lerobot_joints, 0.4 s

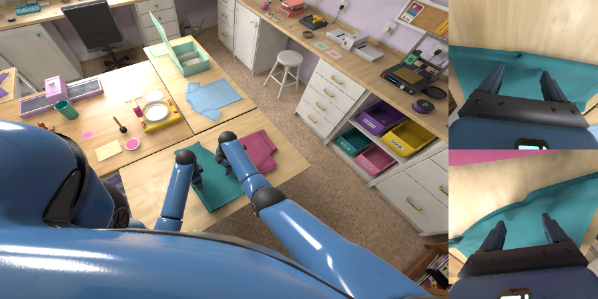R joints -40 37 44 5 -81 -99, 489 152 46, -7 6 -100, -67 -75 0, 76. L joints 10 -10 108 3 -96 -51, 376 256 48, 4 -4 -100, 67 75 0, 76. Torso joints 723. Base. Head 18 58. Camera 96 22 875, 50 16 -85, 31 -95 0
{"right_j1.pos": -40.0, "right_j2.pos": 36.8, "right_j3.pos": 43.6, "right_j4.pos": 5.0, "right_j5.pos": -81.3, "right_j6.pos": -99.1, "right_grip.pos": 81, "left_j1.pos": 9.6, "left_j2.pos": -10.1, "left_j3.pos": 108.1, "left_j4.pos": 2.5, "left_j5.pos": -96.3, "left_j6.pos": -51.1, "left_grip.pos": 81, "t1.pos": 723.3, "forward.pos": 0.0, "left.pos": 0.0, "turn_left.pos": 0.0, "pan.pos": 18.1, "tilt.pos": 58.0}

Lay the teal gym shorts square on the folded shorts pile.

{"right_j1.pos": -39.9, "right_j2.pos": 37.4, "right_j3.pos": 41.8, "right_j4.pos": 5.0, "right_j5.pos": -80.1, "right_j6.pos": -99.2, "right_grip.pos": 81, "left_j1.pos": 9.6, "left_j2.pos": -10.1, "left_j3.pos": 107.2, "left_j4.pos": 2.5, "left_j5.pos": -95.5, "left_j6.pos": -51.1, "left_grip.pos": 81, "t1.pos": 723.3, "forward.pos": 0.2, "left.pos": -0.2, "turn_left.pos": 0.0, "pan.pos": 18.1, "tilt.pos": 58.0}
